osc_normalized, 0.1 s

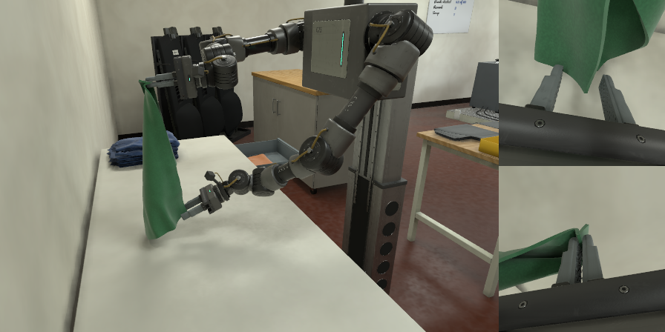R 703 10 1316, 98 -19 -9, 9 -2 100, 4. L 645 -7 888, 91 -10 -39, -11 -99 0, 46. Base. Camera 787 1028 1446, -32 -88 -36, -94 35 -2

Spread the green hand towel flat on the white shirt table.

[0.000, 0.000, 0.000, 0.000, 0.000, 0.000, 1.00, 0.000, 0.000, 0.000, 0.000, 0.000, 0.000, 0.16, 0.000, 0.000, 0.000]
